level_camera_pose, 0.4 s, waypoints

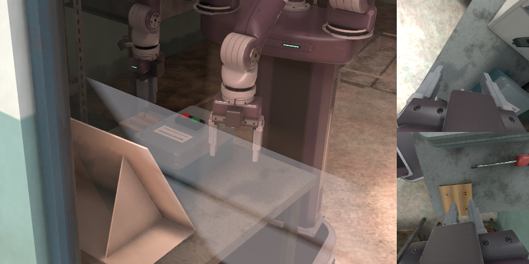R -116 729 1572, 1 100 0, -55 1 -84, 23. L 93 679 1218, 0 100 0, -97 0 23, 80. Base. Camera 827, 1 46 89, 100 -2 0
R471682643501600500445501416023 L523670554500600500403500523080 B500500500

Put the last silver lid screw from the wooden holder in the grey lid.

R459693650500600500476500403028
